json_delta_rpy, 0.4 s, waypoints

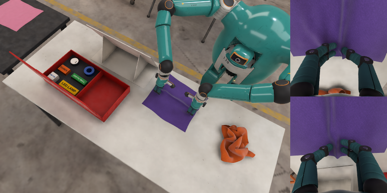R 489 -229 17, 2 0 -100, 99 16 2, 18, tips 0 -23 145, 12 12 146, -12 12 146. L 450 -2 17, 2 0 -100, -99 -15 -2, 12, tips 0 16 145, 12 -13 146, -12 -14 146. Base. Camera 1015 85 1041, -37 -29 -88, -70 71 6

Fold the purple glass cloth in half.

{"right": {"position": {"x": 0.5, "y": -0.3, "z": -4.9}, "rotation": {"roll": 0.0, "pitch": -0.2, "yaw": 0.0}, "grip": 0.11, "thumb": {"thumb_x": 0.0, "thumb_y": -0.6, "thumb_z": 0.2}, "index": {"index_x": 0.0, "index_y": -6.2, "index_z": -0.1}, "middle": {"middle_x": 0.0, "middle_y": -6.2, "middle_z": -0.1}}, "left": {"position": {"x": 0.2, "y": 1.5, "z": -5.1}, "rotation": {"roll": 0.2, "pitch": 0.1, "yaw": 0.0}, "grip": 0.07, "thumb": {"thumb_x": 0.0, "thumb_y": 2.5, "thumb_z": 0.1}, "index": {"index_x": 0.0, "index_y": 7.1, "index_z": 0.2}, "middle": {"middle_x": 0.0, "middle_y": 6.2, "middle_z": -0.1}}, "base": {"forward": 0.0, "left": 0.1, "turn_left": 0.0}}
